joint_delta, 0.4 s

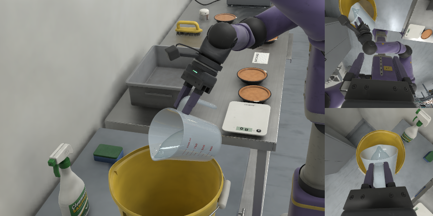R joints 60 -10 -67 87 35 -80 -149, 349 196 445, 40 47 -78, 77 -64 1, 22. L joints 133 22 -91 72 125 -115 58, 320 77 702, 0 0 -100, 0 -100 0, 68. Torso joints 736. Camera 139 945 942, 28 -79 -54, -95 -29 -6

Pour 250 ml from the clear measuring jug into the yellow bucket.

R501500501501501497500478 L500500500501500500500500
